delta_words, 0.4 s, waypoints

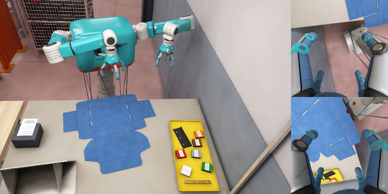R -134 797 1009, 5 100 -5, 88 -2 48, 112, tips 0 -63 123, 64 0 123, 0 63 123, -64 0 123. L 171 799 1146, -6 100 -8, -72 -10 -69, 115, tips 0 64 123, 64 0 123, 0 -64 123, -64 0 123. Base. Camera 1061, 5 70 72, 100 -7 0

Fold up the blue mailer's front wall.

R left 13 down 33 away 8 tipnear 2 ccw 5 tipright 2 close 10t500503500i492500500m500493500r508500500 L left 36 down 27 near 34 tipnear 2 ccw 14 tipleft 3 close 13t500494500i493500500m500507500r507500500 B500500500
